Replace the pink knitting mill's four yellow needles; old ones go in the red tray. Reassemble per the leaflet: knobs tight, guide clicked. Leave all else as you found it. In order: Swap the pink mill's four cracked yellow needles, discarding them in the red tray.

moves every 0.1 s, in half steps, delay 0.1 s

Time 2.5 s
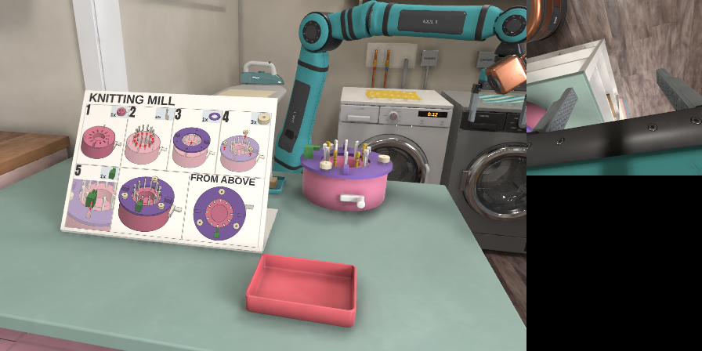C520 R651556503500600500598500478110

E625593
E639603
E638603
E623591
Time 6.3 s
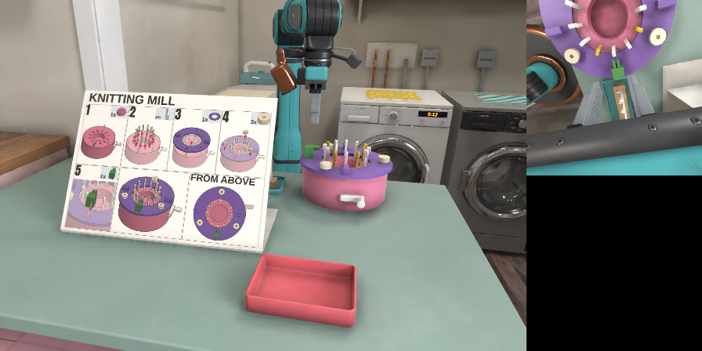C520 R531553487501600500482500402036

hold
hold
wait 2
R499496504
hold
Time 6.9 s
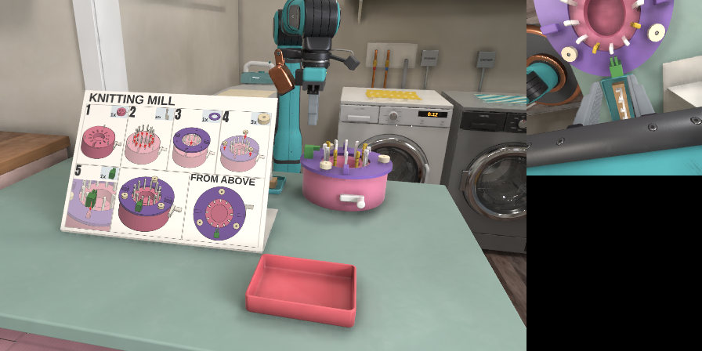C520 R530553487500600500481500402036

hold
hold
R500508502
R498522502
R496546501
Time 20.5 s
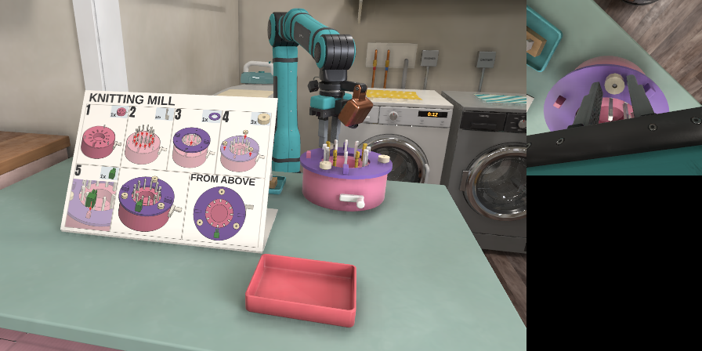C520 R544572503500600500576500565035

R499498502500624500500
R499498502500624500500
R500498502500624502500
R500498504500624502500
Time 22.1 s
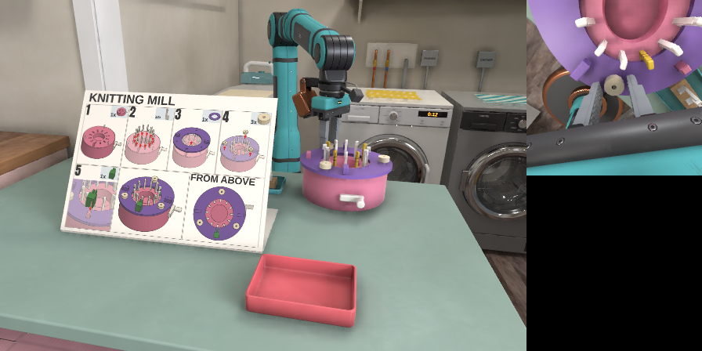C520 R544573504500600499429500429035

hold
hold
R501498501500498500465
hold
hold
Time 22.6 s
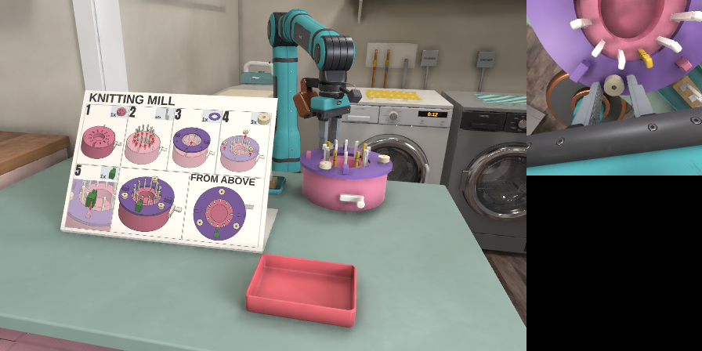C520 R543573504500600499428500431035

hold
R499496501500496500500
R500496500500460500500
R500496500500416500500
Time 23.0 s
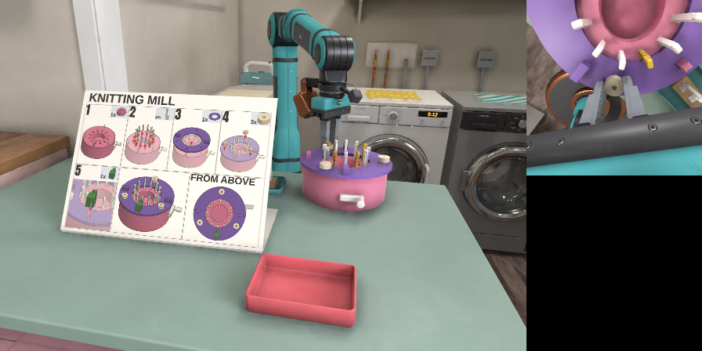C520 R544573504500600500428500430024

R500496500500386500500
R500496500500376500500
R500496500500374500500
R500498500500374500500
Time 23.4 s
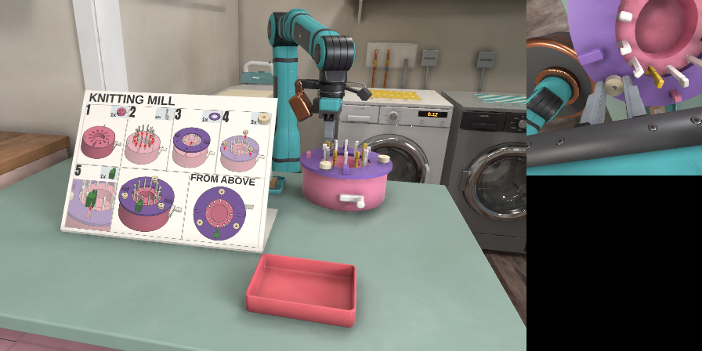C520 R544573504500600500482500402024

R500498500498374500500
R500498500498376500500
R500496500498374499500
R500496500500374500500
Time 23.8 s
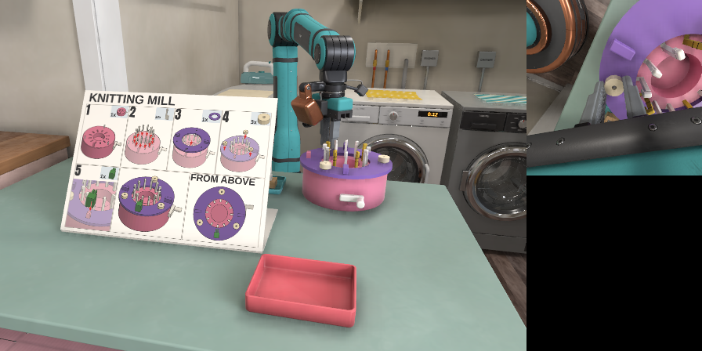C520 R544573504500600500558500419024

R500496500499374499500
R500496500497374499500
R500498500497374499500
R500496500498374498500
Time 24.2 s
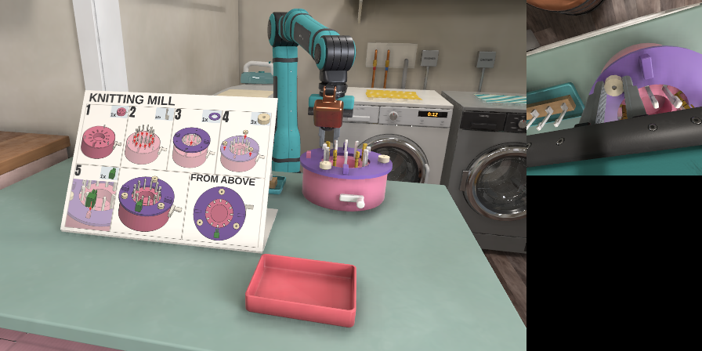C520 R544573503500600501599500486024

R500496500498374500500
R500496500498374499500
R500496500498374499500
R500496500498376499500
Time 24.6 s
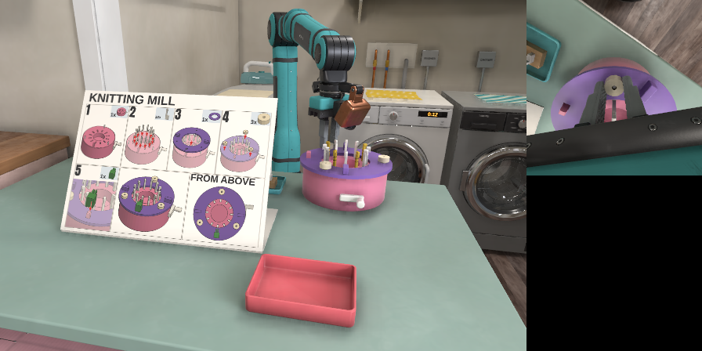C520 R544573503500600500579500562024

R500496500499376498500
R500496500500374500500
R500496500500374500500
R500496500500374500500
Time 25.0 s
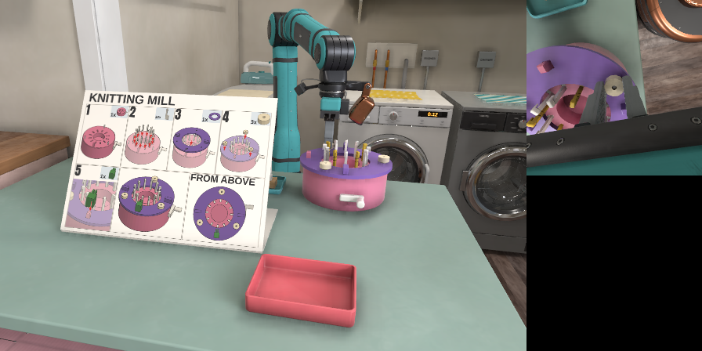C520 R544573503500600500511500599024

R500496500500374500500
R500496500500374500500
R500496500500374500500
R500496500500374500500
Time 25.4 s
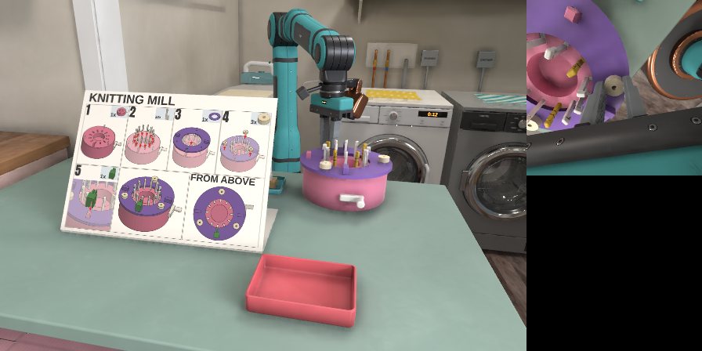C520 R544573504500600500436500577024

R500496500500388500500
R500496500500410500500
R500496500500440500500
R500496500500468500500
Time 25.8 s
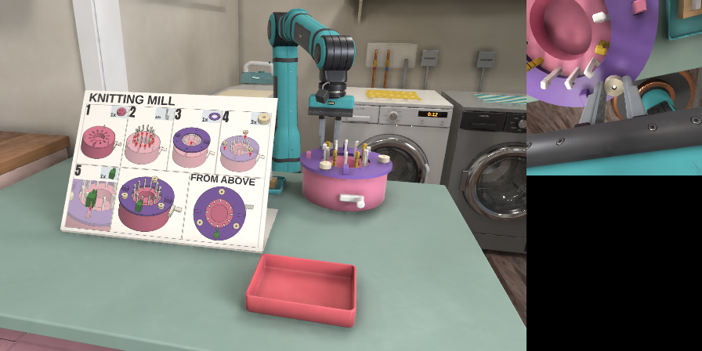C520 R544573504500600500402500522024

R500496500500488500515
R500496500500498500511
hold
hold
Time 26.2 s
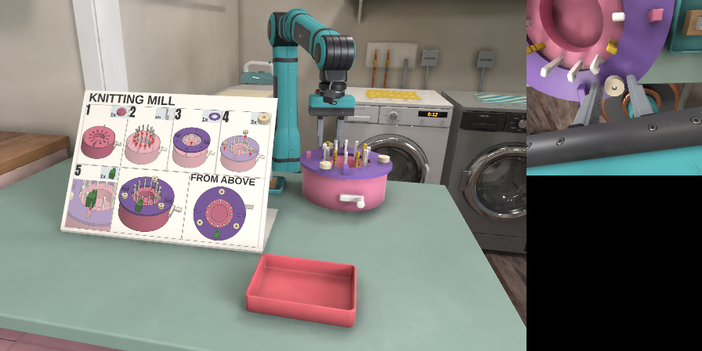C520 R544573503500600500400500502035

R500498504500524500500
R500496504500568500500
R500496502500606500500
R500496502500624500500
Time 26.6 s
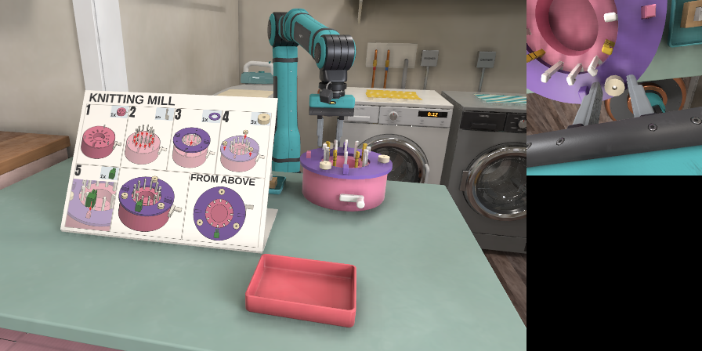C520 R544572503500600500402500518035

R499498503500628500500
R499498503500628500500
R500498503500628500500
R501498503500628500500
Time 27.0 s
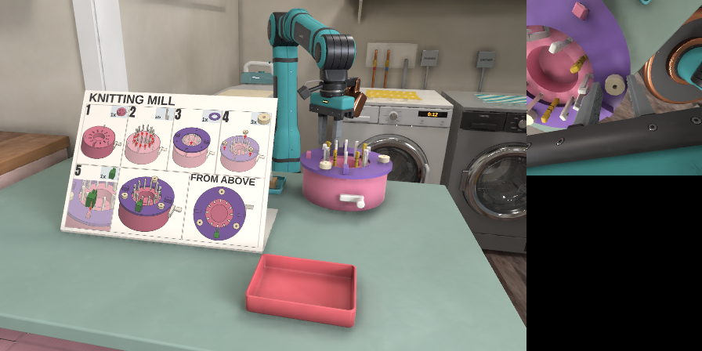C520 R544572503500600500445500584035

R499498502500628500500
R500498502498626500500
R500498502498626500500
R500498502500626500500
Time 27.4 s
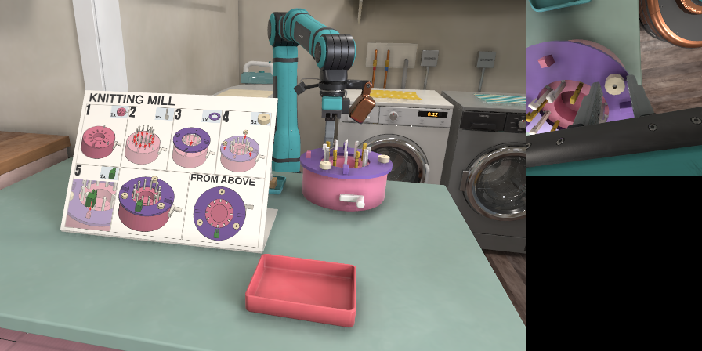C520 R544572503500600501524499597035

R499498503500628500500
R498498501500628500500
R500496503500628500500
R499496502500628500500
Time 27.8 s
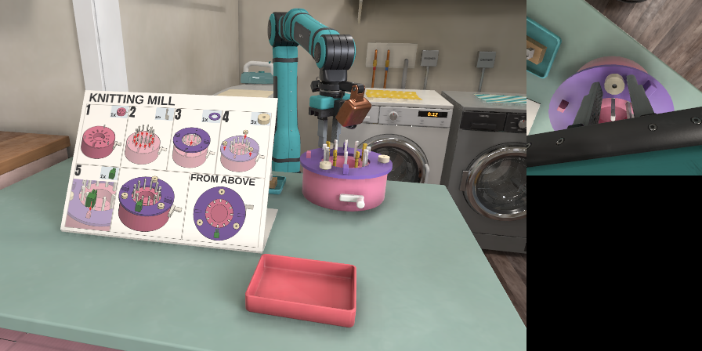C520 R544572503500600501588500548035

R499498502500626500500
R500498502500626502500
R500498502500626502500
R501498502500628500500
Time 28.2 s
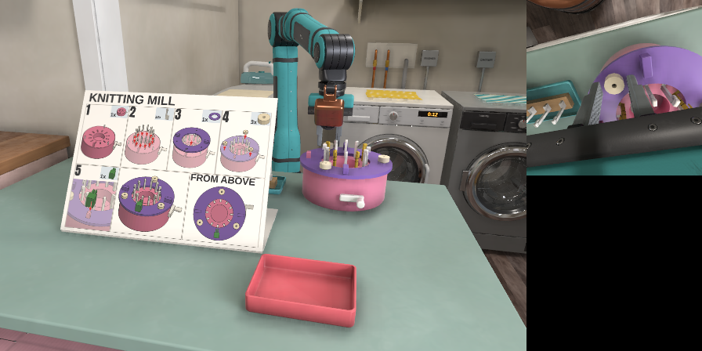C520 R543572503501600500595500469035

R499498503500628500500
R500498503500628500500
R500500503500614500500
R502502501500590500500
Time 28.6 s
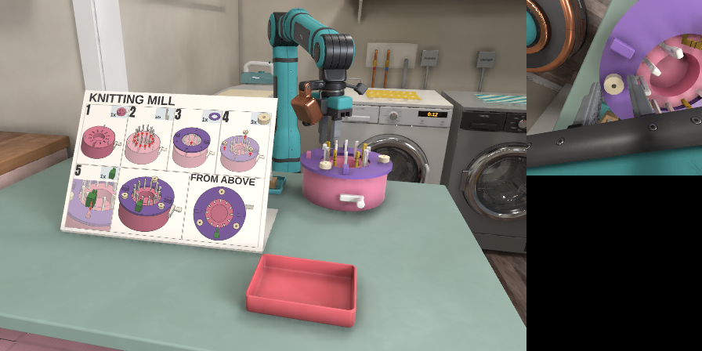C520 R543572503501600500551500414035

R500502500500560500500
hold
hold
hold
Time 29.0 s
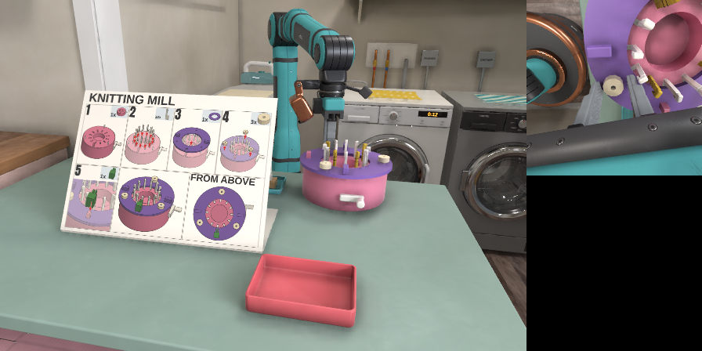C520 R543573503501600500498500400035

R500498502500500502465
hold
hold
hold
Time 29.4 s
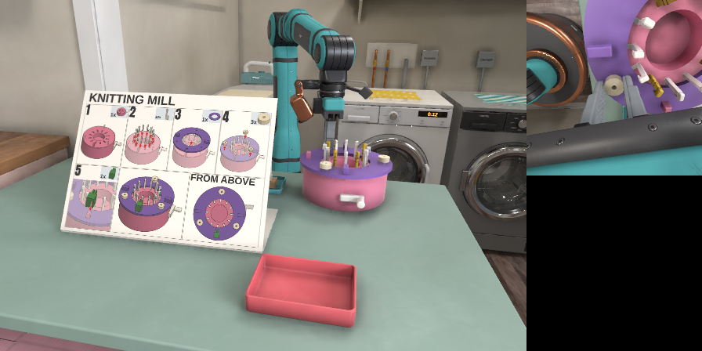C520 R543573503500600500498500400024

R500498502500492500500
R502498502500454500500
R502498502500412500500
R502498502500382500500
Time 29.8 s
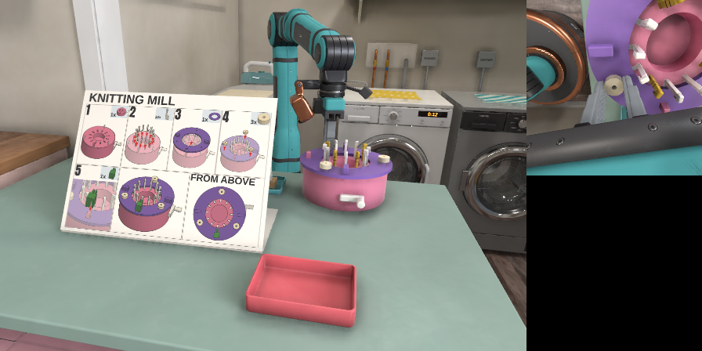C520 R543573503500600500507500400024

R501498502500372500500
R502498501500372500500
R502498501500372500500
R501498501500372500500
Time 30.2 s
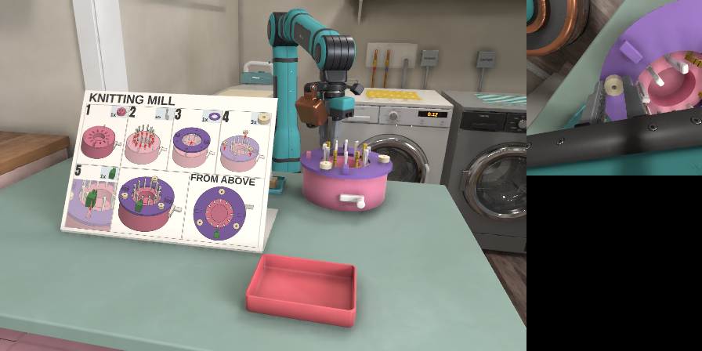C520 R543573503500600500575500434024

R501498502500370500500
R503498501500372500500
R502498502500372498500
R502498502500372498500
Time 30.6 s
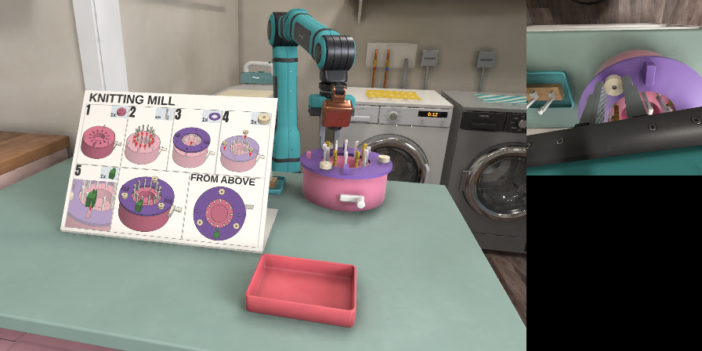C520 R543573503500600500600500500024

R501498503501372498500
R502498501501372498500
R502498501500372500500
R501498502500372500500
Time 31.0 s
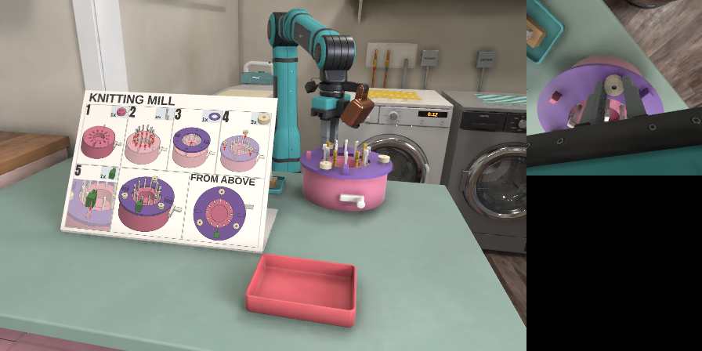C520 R544573503500600500561500580024

R501498502500372500500
R502498501500374500500
R502498502500374500500
R502498502502372500500
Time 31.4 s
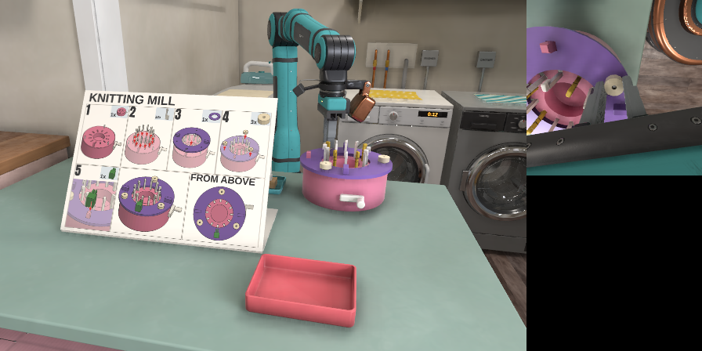C520 R544573503500600500483500599024

R502498501500372500500
R502498501500372500500
R501498501500376500500
R501498502500396500500
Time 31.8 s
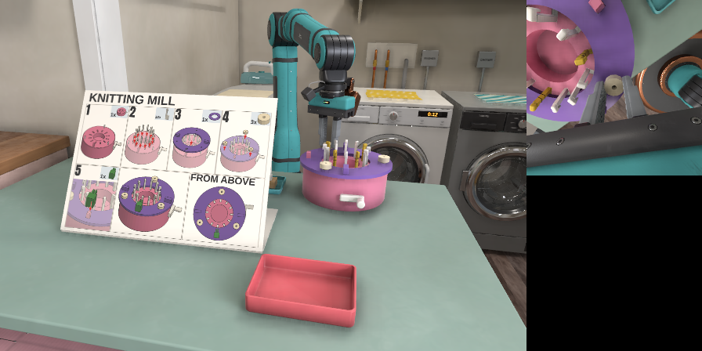C520 R544573504500600500422500563024

R501498502500424500500
R500498502500458500500
R500498502500482500515
R502498502500496500511
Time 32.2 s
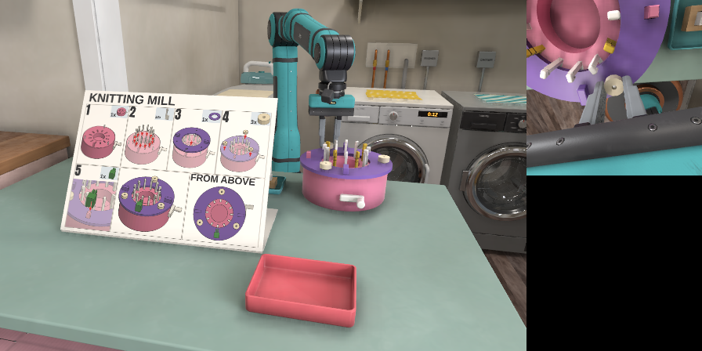C520 R544573504500600500400500504024

hold
R500498502
R498498502500508500500
R498496502500546500500
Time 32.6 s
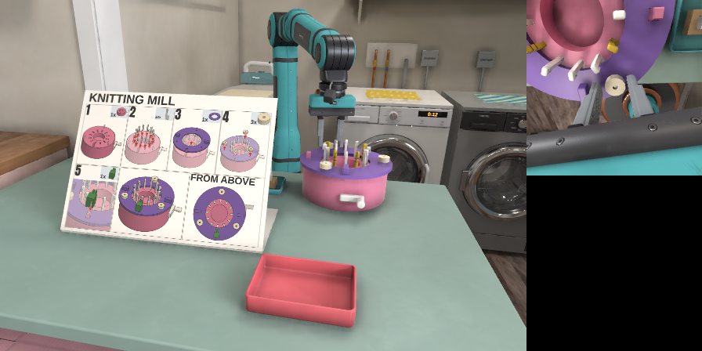C520 R544573504500600500400500502035

R500494502500588500500
R500494502500618500500
R501496502500626500500
R501498502500628500500
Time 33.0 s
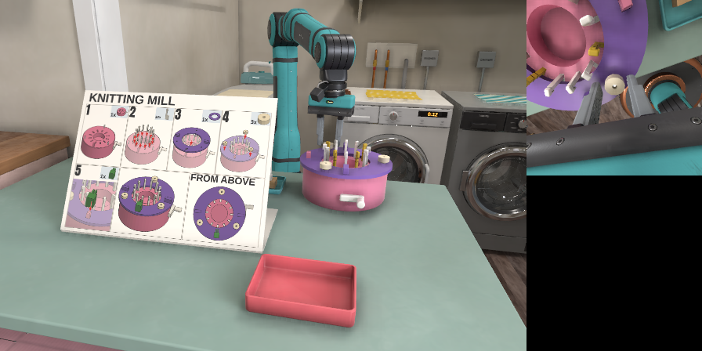C520 R544572503500600500411500546035

R500500503500628500500
R500498503500628500500
R499498502500628500500
R499498502500628500500
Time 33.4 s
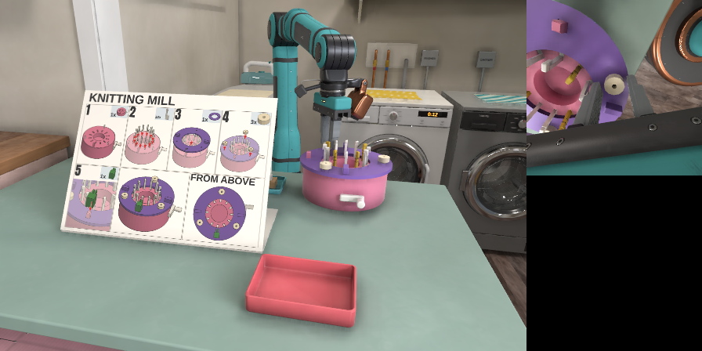C520 R544572503500600500464500593035

R500498502500628500500
R500498502498626500500
R501498502498626501500
R499498503500626500500
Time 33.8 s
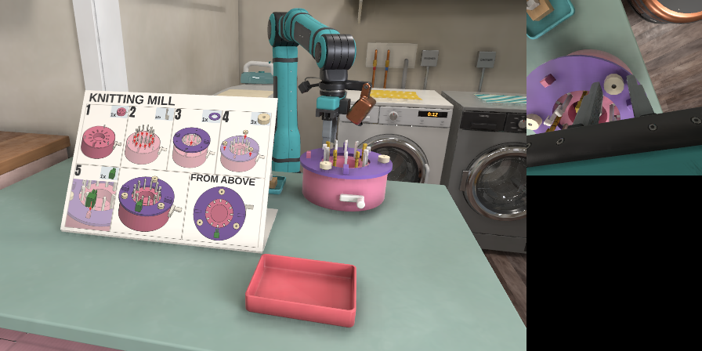C520 R544572503500600501553500585035

R500498503500628500500
R500498503500628500500
R501498503500628500500
R500498502500628500500
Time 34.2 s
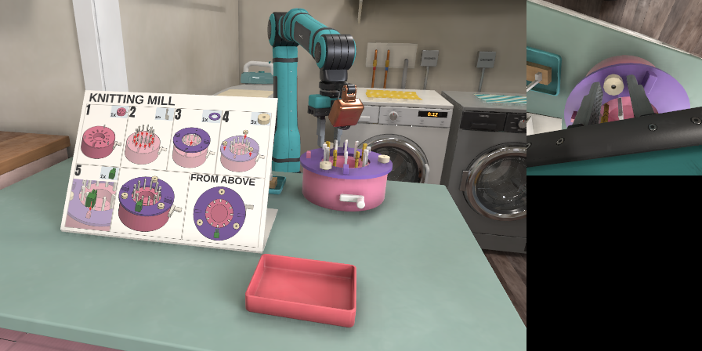C520 R544572503500600501596500529035

R498498502500626502500
R498498502500626502500
R501498502498626501500
R501498502498628501500
